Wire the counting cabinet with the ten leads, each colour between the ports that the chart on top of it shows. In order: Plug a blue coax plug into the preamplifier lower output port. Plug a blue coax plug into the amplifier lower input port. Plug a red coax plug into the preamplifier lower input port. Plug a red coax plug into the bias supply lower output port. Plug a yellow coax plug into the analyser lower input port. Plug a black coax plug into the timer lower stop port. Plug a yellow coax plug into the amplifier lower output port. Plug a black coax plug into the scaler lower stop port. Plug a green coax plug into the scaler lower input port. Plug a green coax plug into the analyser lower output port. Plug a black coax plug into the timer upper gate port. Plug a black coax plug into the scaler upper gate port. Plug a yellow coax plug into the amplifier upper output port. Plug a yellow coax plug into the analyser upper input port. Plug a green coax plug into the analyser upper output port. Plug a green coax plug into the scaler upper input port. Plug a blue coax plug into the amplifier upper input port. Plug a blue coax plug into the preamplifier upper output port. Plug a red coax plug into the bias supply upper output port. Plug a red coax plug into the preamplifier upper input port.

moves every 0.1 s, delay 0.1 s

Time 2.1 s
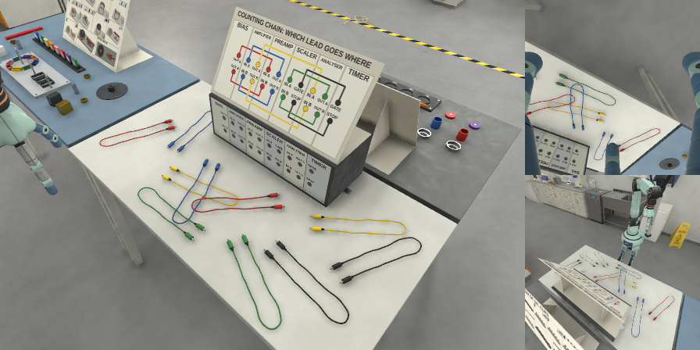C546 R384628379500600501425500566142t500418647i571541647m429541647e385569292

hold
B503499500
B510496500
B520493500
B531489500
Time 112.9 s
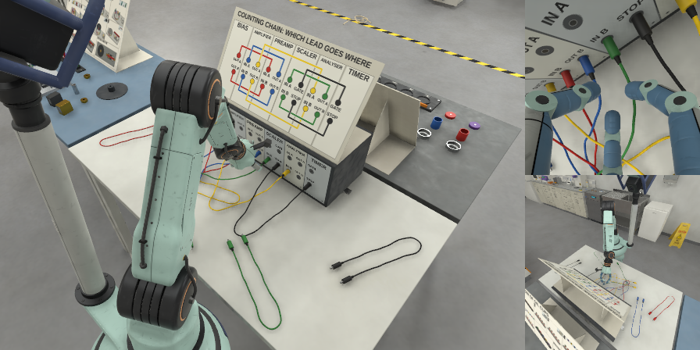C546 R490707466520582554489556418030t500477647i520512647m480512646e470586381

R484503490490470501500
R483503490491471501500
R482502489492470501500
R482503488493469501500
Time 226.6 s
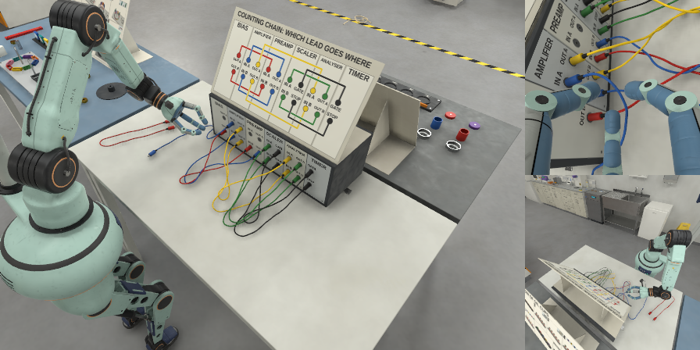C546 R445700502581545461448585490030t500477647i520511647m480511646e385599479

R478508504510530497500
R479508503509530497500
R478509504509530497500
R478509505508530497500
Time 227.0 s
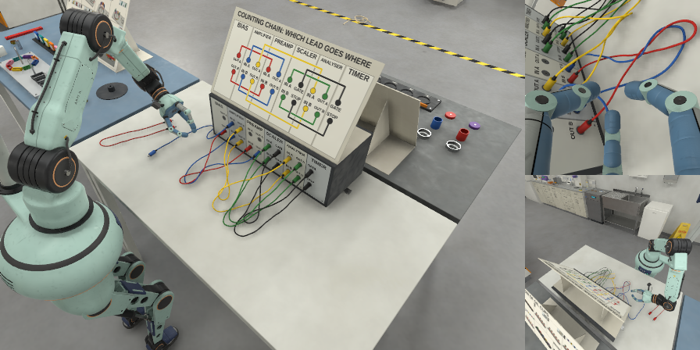C546 R434704503559549436456586525030t500477647i520511647m480511646e386607487

R478509505508531497500
R479508506507530497500
R479508507506531498500
R480509508505531498500
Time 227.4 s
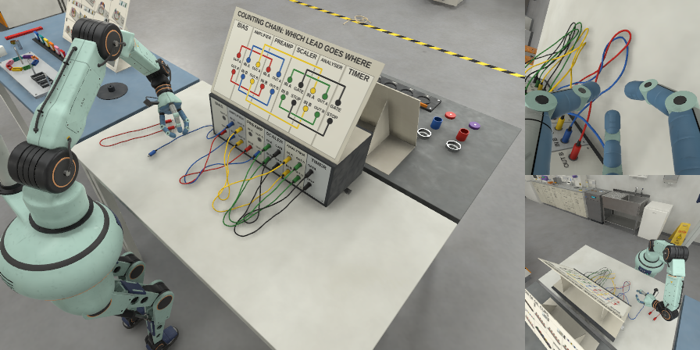C546 R423708505528555421477584550030t500477647i520511647m480511646e389616491

R481509508505531498500
R481509509504531498500
R481509511503532499500
R483510512501532500500
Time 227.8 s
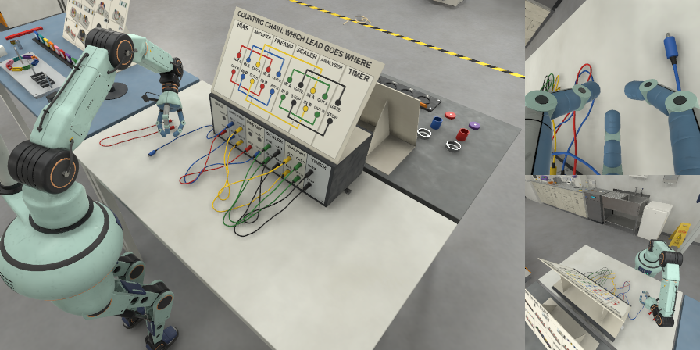C546 R413712509492559420505581559030t500477647i520511647m480511646e395624493

R485511513500532500500
R487512512499528500500
R490513510499524500500
R495514506499516501500
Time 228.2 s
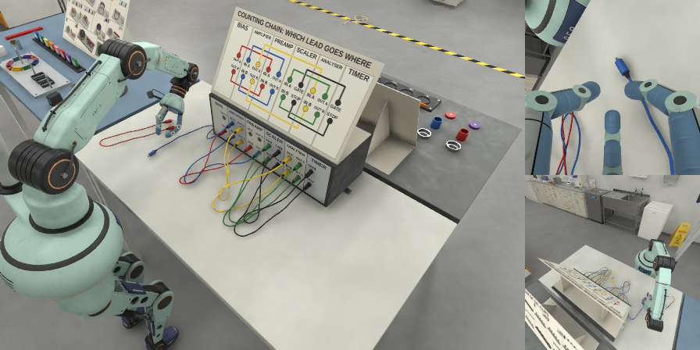C546 R406716515460558429529581550030t500477647i520511647m480511646e401632494

R499512503499508501500
R500508501
hold
hold
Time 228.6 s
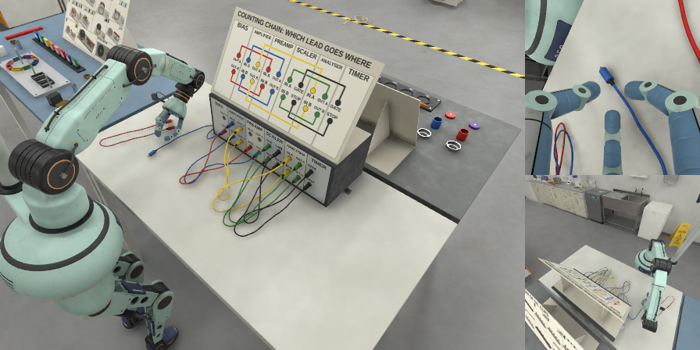C546 R405720516454557432531582547030t500477647i520511647m480511646e403635494

hold
R496503487500501500500t500501500i499500500
R491507475499501501500t500508497i490495496m509495496
R491509475499501501500t500503500i497498500m503498500
R494511483499501501500t500510496i488493494m512493494
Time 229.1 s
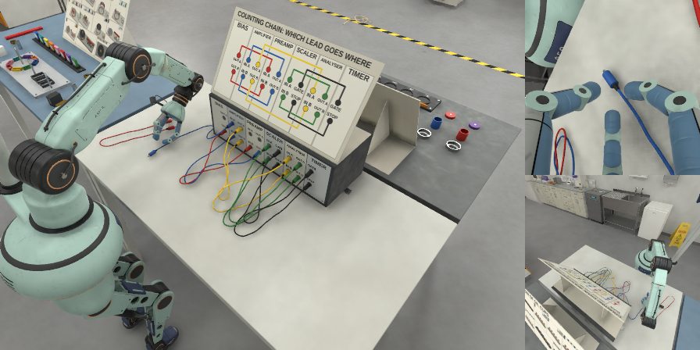C546 R403722509453556432531583546021t500481645i516509645m484509645e404630492

R496512490499501501500t500498501i502501501m497501501
R497512493499501500500t500507497i491495496m508495496
R499509496t500496503i506503504m494503504
R500506499t500497502i505503503
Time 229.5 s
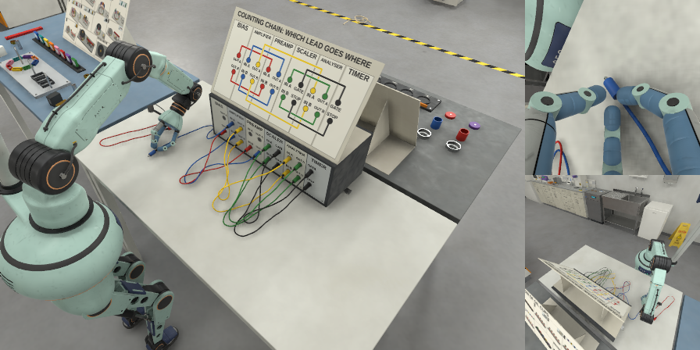C546 R401727505452555432531584545011t500485644i511506643m488506643e404631492

R500504500
Rm496504502
Ri504505502
Ri505506502m496506502
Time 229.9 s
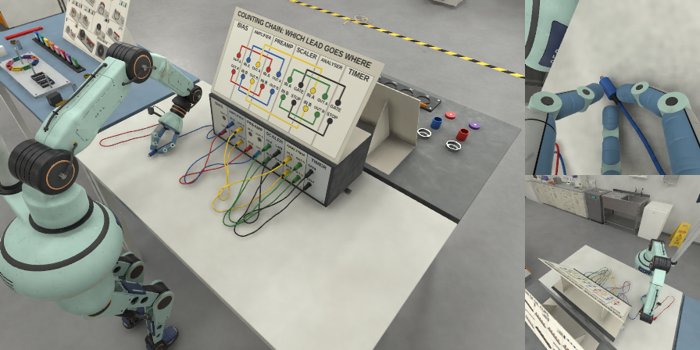C546 R401728505452555432532584545017t500481647i514506645m486506645e404632492

Ri491497499m510497499
Ri481491488m518492490
hold
Ri486494490m512495492
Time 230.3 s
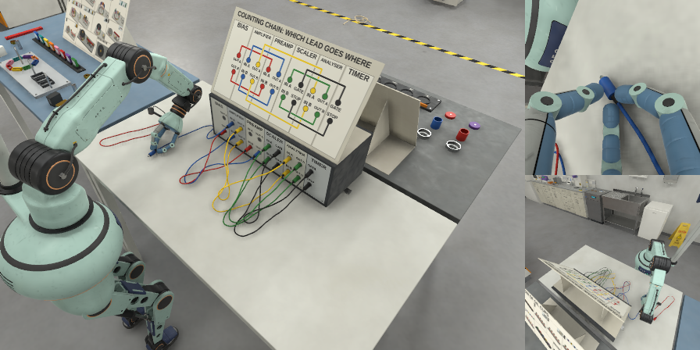C546 R401728505452555432532584545008t500481647i508502643m492502644e404632492

Ri488499494m510500495
Ri489501495m510502496
hold
hold
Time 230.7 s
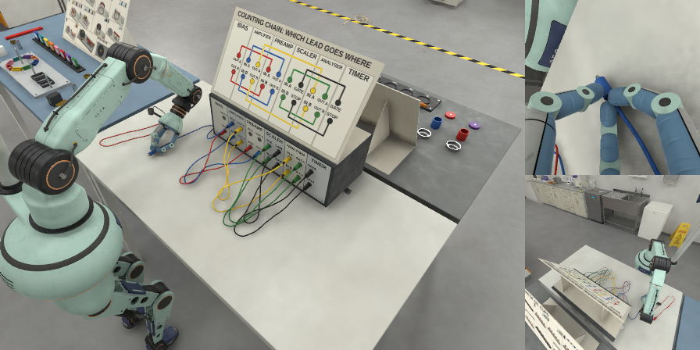C546 R401728505452555432532584545008t500481647i508500642m491501643e404632492

hold
hold
Ri483494487m517493487
Rm518493487
hold
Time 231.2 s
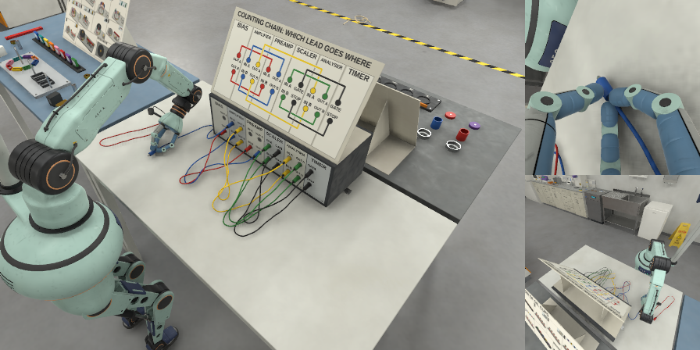C546 R401728505452555432532584545007t500481647i508498640m492499641e404632492

Ri484497490m517497490
Ri484498490m516499491
Ri484499491
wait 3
R499489500
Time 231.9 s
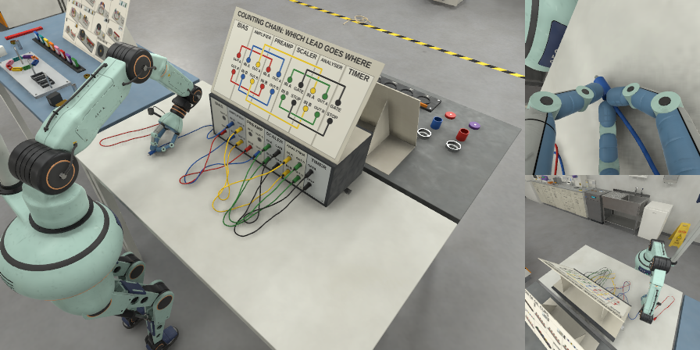C546 R401728505452555432532584545008t500480647i508498640m492498641e404632492

R498478499501502498500
R494466498504508492500
R492459497506515487500
R496462494506521487500
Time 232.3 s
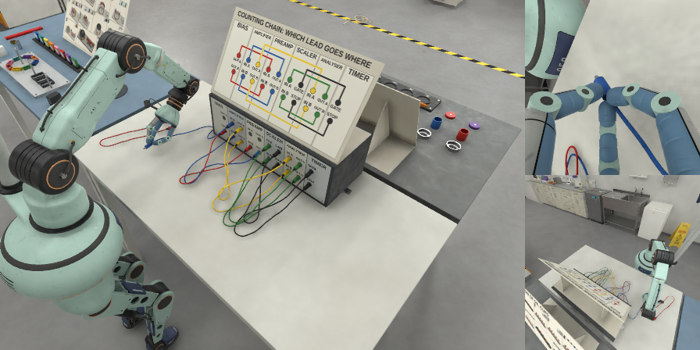C546 R399715504451564440546577544008t500480647i508498640m492498641e402615485

R502469491506527490500
R511477490505531494500
R519485489504532498500
R524490489504533501500
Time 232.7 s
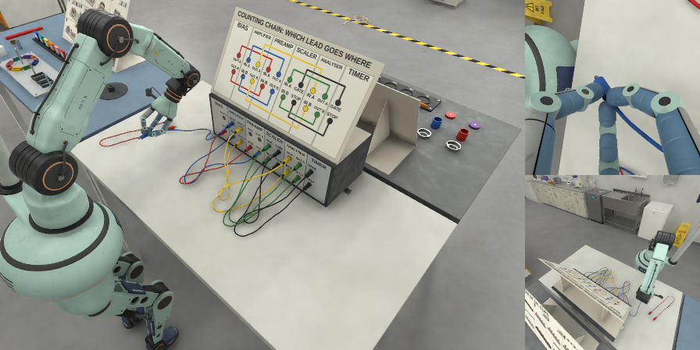C546 R403705501438573471569568523008t500480647i508498640m492498641e404599469

R526493490504531502500
R528495490503531501500
R530496489503532500500
R531497488504532500500
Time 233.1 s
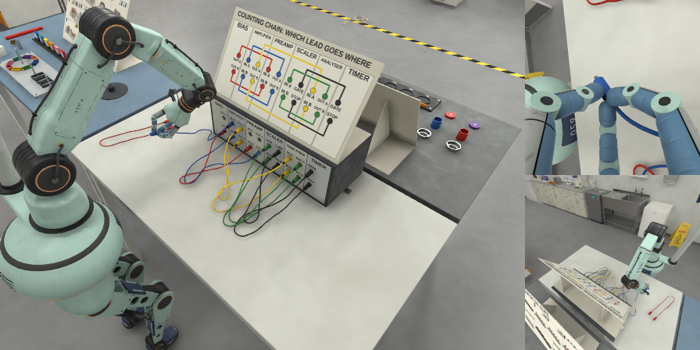C546 R415702497431572507572569493008t500480647i508498640m492498641e411594456

R533497489504532500500
R533497489503532500500
R534497489503532500500
R534498489503532500500
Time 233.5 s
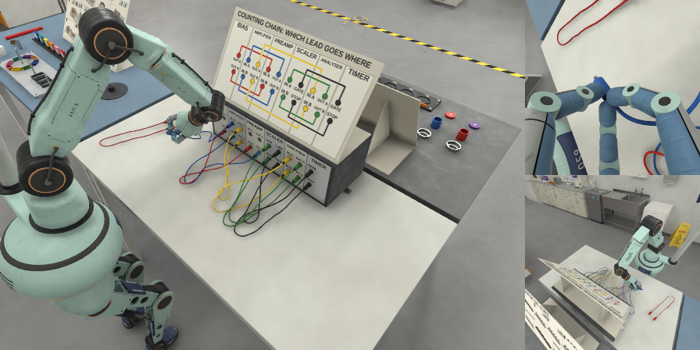C546 R430701494443571542561571463008t500480647i508498640m492498641e414590444

R534498489502532500500
R535497488502532500500
R535498488503531500500
R537498487503532500500
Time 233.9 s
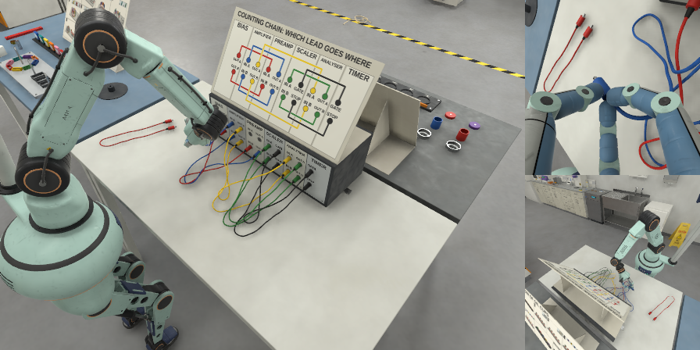C546 R446700489469568566537573442007t500480647i508498640m492499641e414587436

R537498487502532501500
R536497486502532501500
R536497486502532501500
R537498486502532501500
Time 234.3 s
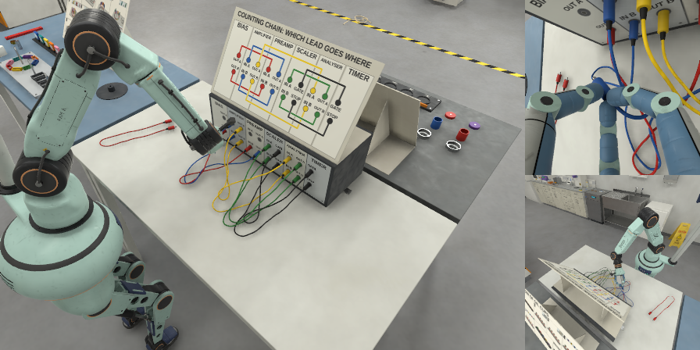C546 R463699483503565576504575434007t500480647i508498640m493499641e413585431

R538499485502532501500
R538499484502533501500
R537498486502532501500
R533500490502528502500
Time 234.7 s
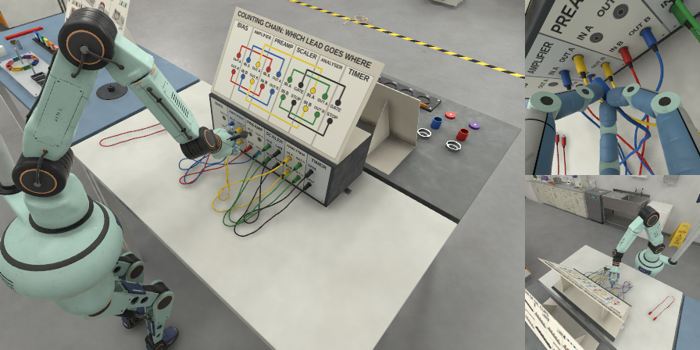C546 R481698476536564568472577443007t500480647i507498640m493499641e412584430

R528502495502523501500
R519504502501515500500
R510505506500507499500
R504503506
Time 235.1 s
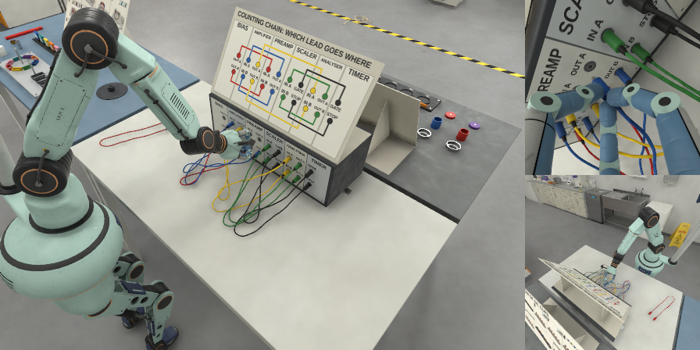C546 R490700475550563559458578453007t500480647i507498640m493499641e413586432

hold
hold
hold
hold
R502500504499505500500
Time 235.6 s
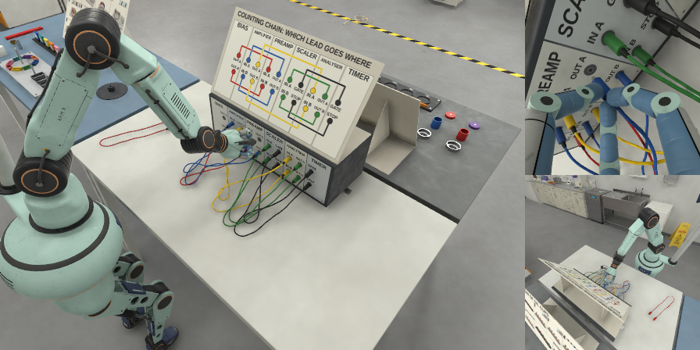C546 R490700475551563559459578453007t500480647i507498640m493499641e413586433

R504501506499509500500
R503502507
R503502506500502500500
R503501504
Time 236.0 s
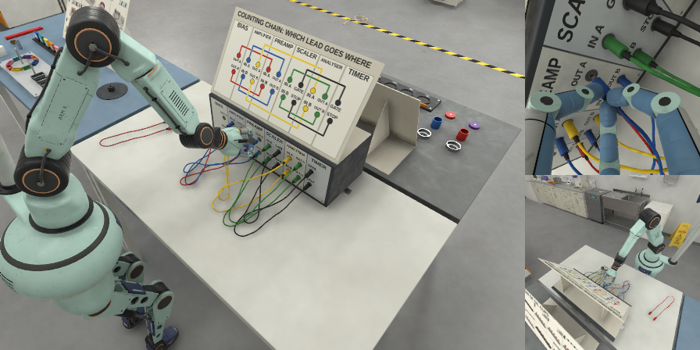C546 R492701478556563554455577456007t500480647i507498640m493499641e413586435

R503500503
R503500504
R504500505
R506499506
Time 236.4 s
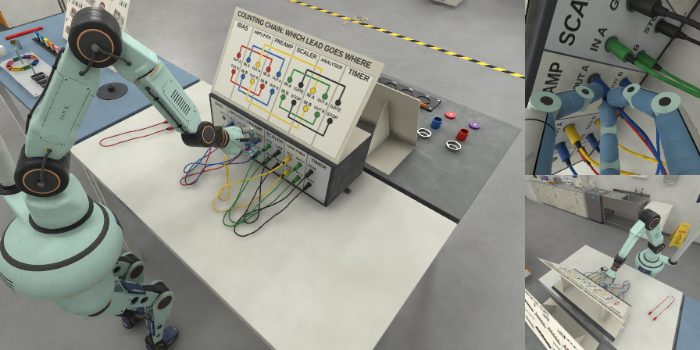C546 R493701479556563554454577456007t500480647i507499641m493499641e413587436

R507499507
R508499508
R508500508
Rm516495490
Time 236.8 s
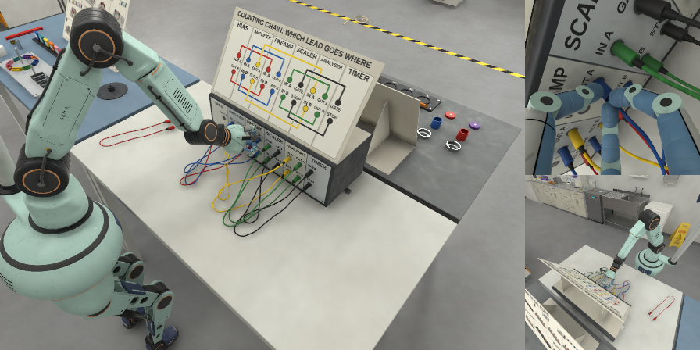C546 R494700481555564554454577456007t500480647i507501641m493502641e413587437

Rm516495491
R503501502
R500501499
R499502497
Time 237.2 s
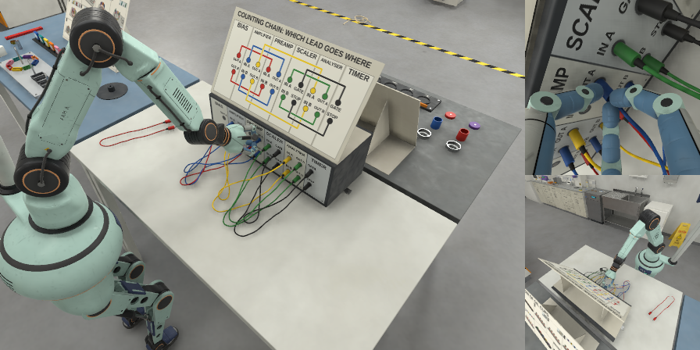C546 R494700481556563554455577456007t500480647i508501641m493501641e413587437

R498501496
Rm516497491
Ri485499491
Rm516499491
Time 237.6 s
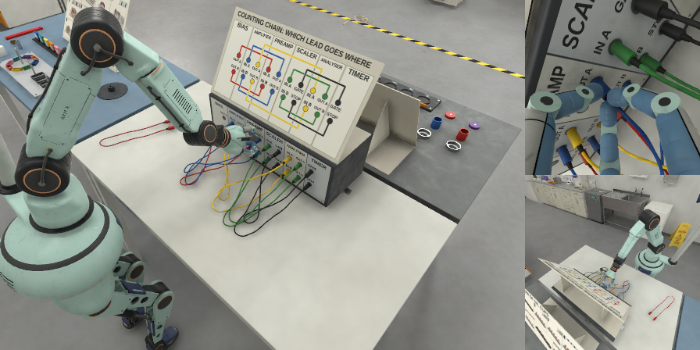C546 R493701480556563554455577456007t500480647i507499641m493499641e413587436

hold
Rt500497500i505508504m495508503
Ri517515507m483514506
Ri520517507m481517507
Ri514511505
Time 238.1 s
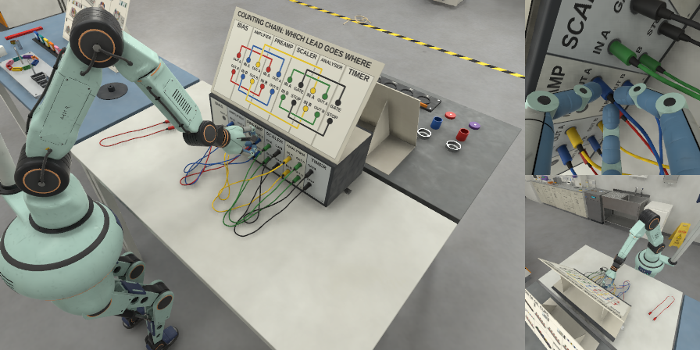C546 R493701479556563554455577456027t500478647i519510647m481510646e413587436

Ri502502501m497503501
Ri496498499m503497499
R499499500
R495491497499500501500m503497499
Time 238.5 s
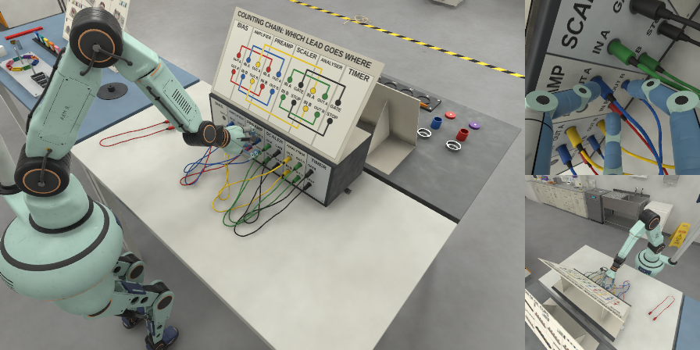C546 R493700479556563554455577456032t500478647i521512647m478513647e413587436

R489483497498500502500
R474480506495502507500
R460483517492504512500
R454491525490505512500
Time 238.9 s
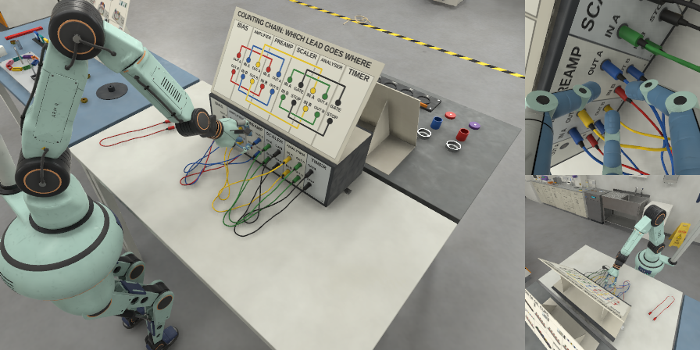C546 R483693482551572548446570452030t500478647i520512647m480511647e400579435

R453500528490505510500
R455505529491505508500
R457508527492505506500
R456511527493506504500
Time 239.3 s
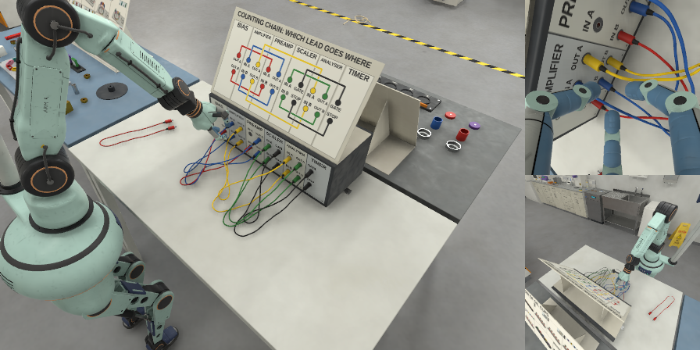C546 R463694493545583533435556449030t500477647i520512647m480511647e390576439

R454514528494506502500
R452518530495506500500
R449520533497506498500
R447522534498506496500
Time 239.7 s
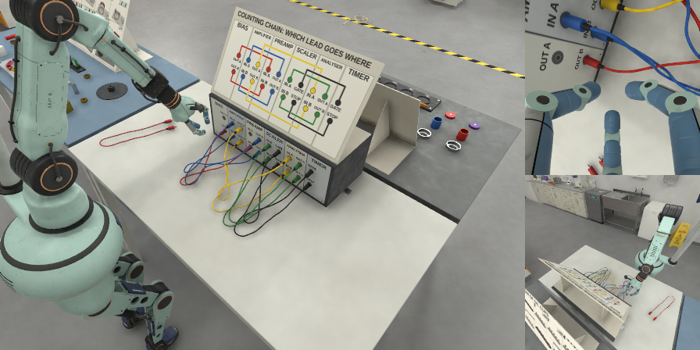C546 R442701506548585523431553451030t500478647i520512647m480511647e385578448

R447523533500506495500
R446523532503505493500
R444522531506504491500
R443519530509503489500
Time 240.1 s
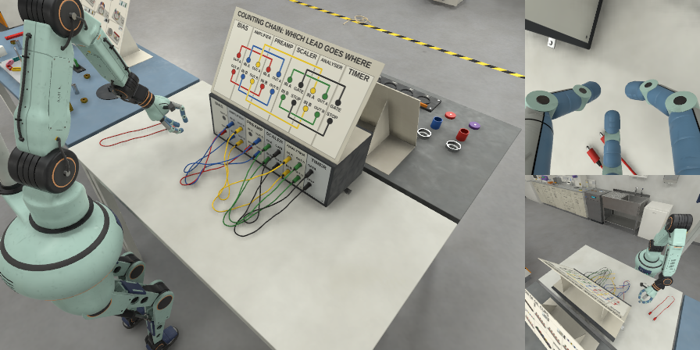C546 R419710520559578521434562458030t500477647i520512647m480511647e378585465

R444515529512502488500
R448515524513501488500
R457515518513501490500
R474514511509500493500
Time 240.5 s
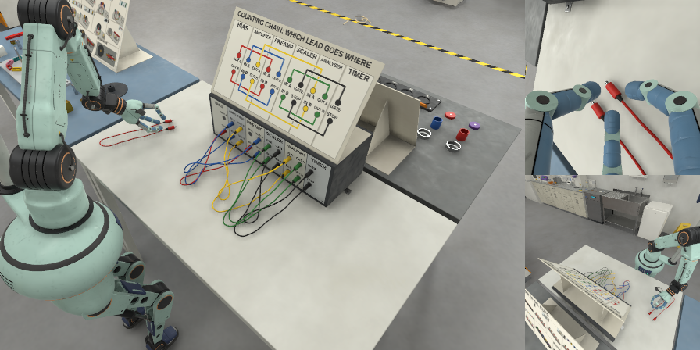C546 R397716531572561532445579473030t500478647i520512647m480511647e363597481

R489513504504500497500
R498508501502500499500
R500503500
hold
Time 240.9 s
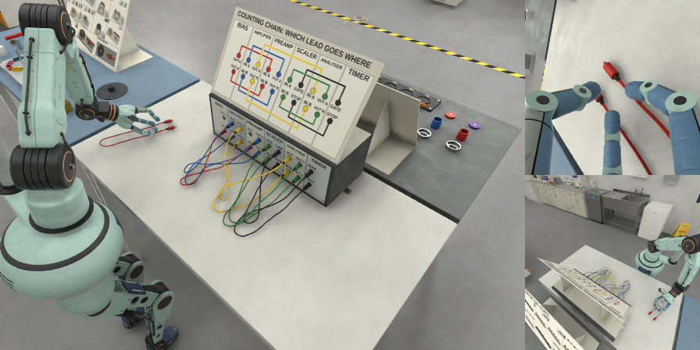C546 R395720532574557535448582476030t500478647i520512647m480511647e359601486

hold
R512503505t500501500i499499500m501500500
R522506510500501499500t500507497i492495496m509495496
R522510509501501498500t500503500i497498500m503498500
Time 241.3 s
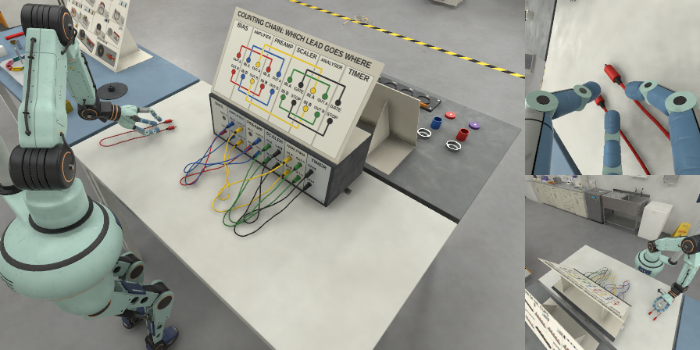C546 R399721534575557534448582476027t500479646i518511646m481511646e362603487

R515511506501501498500t500509496i489494495m511494495
R509512504t500498501i502501501m498501501
R505511502501501499500t500498501i502501501m498501501
R503509501
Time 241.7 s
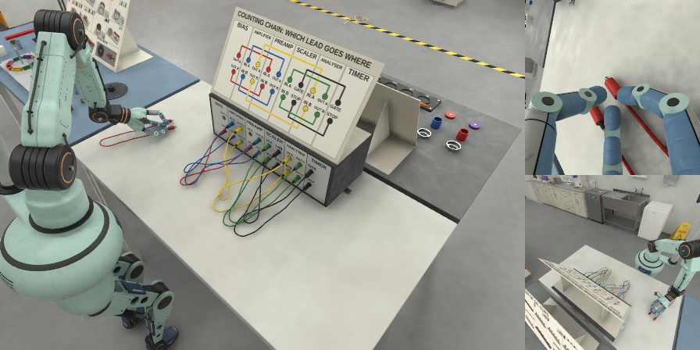C546 R404726536577555534450584478018t500482646i515509645m485508645e364609491

R502507501
hold
Ri502505502m498504502
Rm498506502
Ri502507502
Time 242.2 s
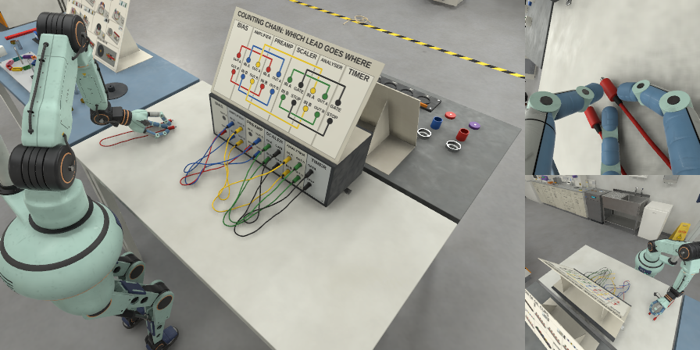C546 R404727537577555534450584479019t500481646i516506645m484506645e365610492

Ri488497499m510497500
Ri481493490m519493490
Ri482493490m518493490
Ri490497493m513496492
Ri490501495m512499494
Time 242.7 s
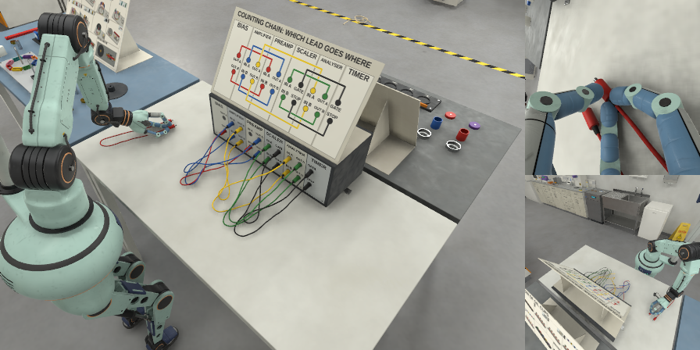C546 R405728537577555534450584478009t500481646i509500642m491500643e365610492

Ri490502496
hold
hold
hold
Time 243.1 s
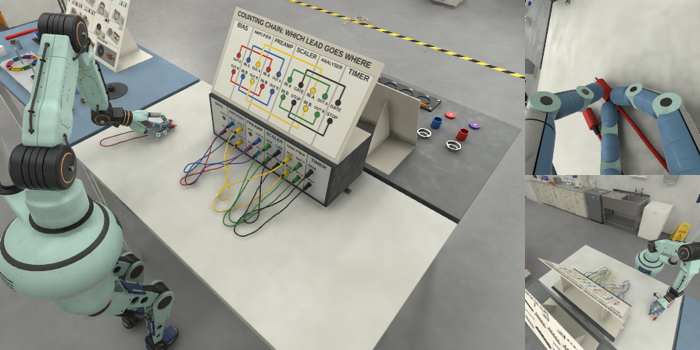C546 R405728537577554534450584478009t500481646i509501643m491501643e365610492

hold
Ri483494487m517494487
Ri482493487m518493487
hold
Ri482496489m518496489
Ri482497489
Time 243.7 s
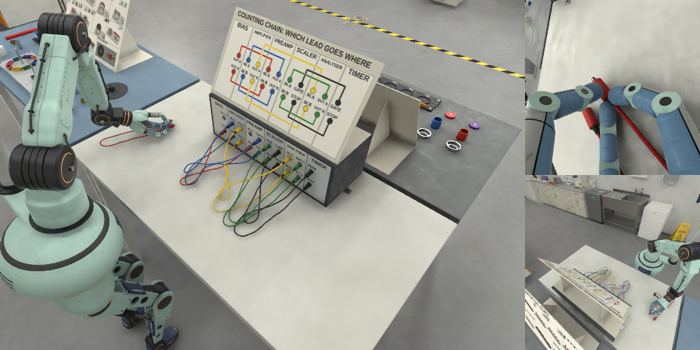C546 R405728537577554534450584478010t500479647i509499642m491499642e365610492

Rt500502500m518497489
hold
hold
hold
R500492500499500501500
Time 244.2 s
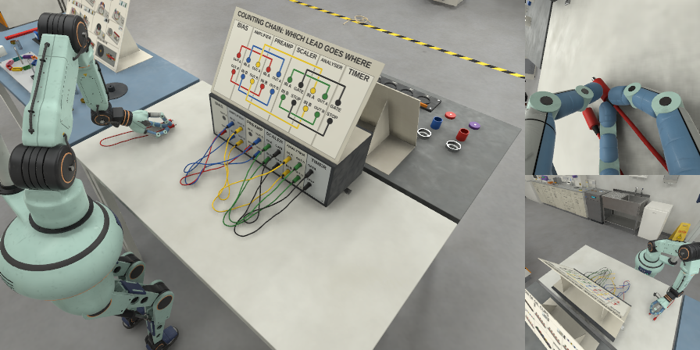C546 R405728537577554534450584478009t500480647i509499642m491499642e365610492

R502482499499499502500
R511473493498497505500
R522470487496494507500
R534472480495492506500
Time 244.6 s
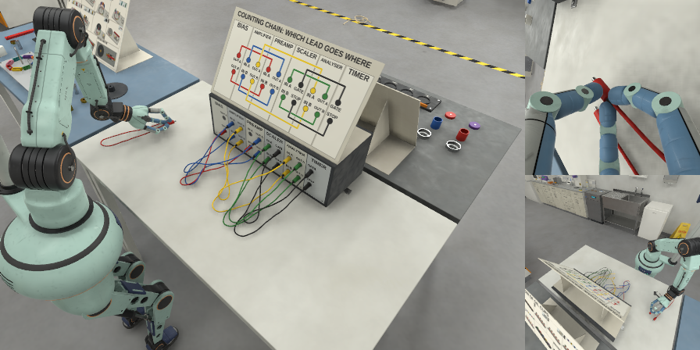C546 R408719535573559535447581475009t500480647i509499642m491499642e370598482

R542476475495491505500
R545480473495491503500
R545481471495491501500
R544482470495491500500
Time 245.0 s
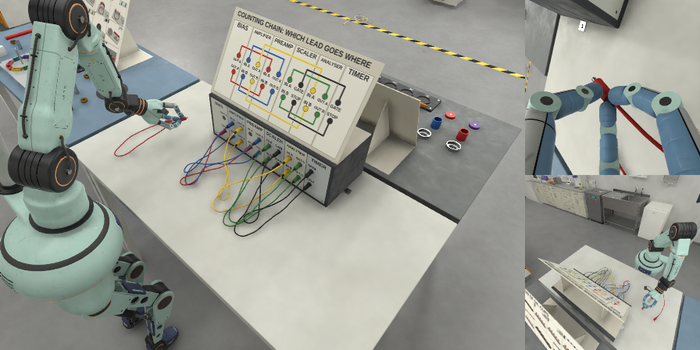C546 R425710524564566539446575461009t500480647i509499642m491499642e383586465

R543482470495491500500
R543481469495492499500
R542482470495492498500
R539486475495493498500
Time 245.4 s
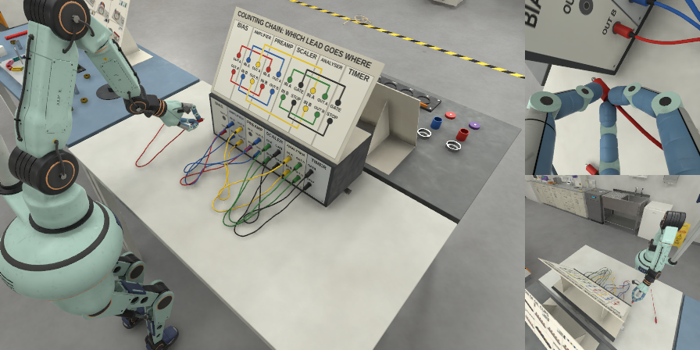C546 R444702511559569543452572449009t500480647i509499642m491500642e388580450

R534490483495494499500
R523497495497496500500
R515503502
R507504504
